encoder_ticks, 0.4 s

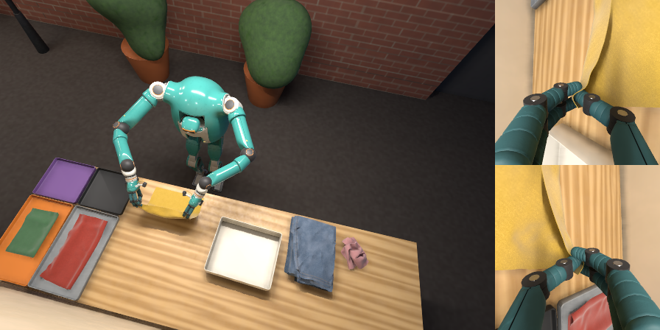R joints 68 44 -46 78 -119 55 -145, 688 -140 986, 63 34 -70, 74 0 67, 0, tips 0 -4 146, 12 0 146, -12 5 147. L joints 73 49 -57 80 -115 50 -140, 683 143 987, 63 -34 -70, -74 0 -67, 0, tips 0 4 145, 12 -2 146, -12 -5 147. Torso joints 486. Base. Camera 1102 514 2483, -48 -6 -87, -23 97 5
2826,2554,1522,2932,692,2678,395,0,0,-4,146,12,0,146,-12,5,147,2879,2609,1403,2954,744,2612,450,0,0,4,145,12,-2,146,-12,-5,147,486,0,0,2048

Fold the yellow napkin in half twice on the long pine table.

2815,2565,1522,2964,682,2682,416,0,0,23,128,12,-18,135,-12,-18,135,2870,2622,1403,2986,731,2614,472,0,0,-22,129,12,18,135,-12,18,135,486,0,0,2048
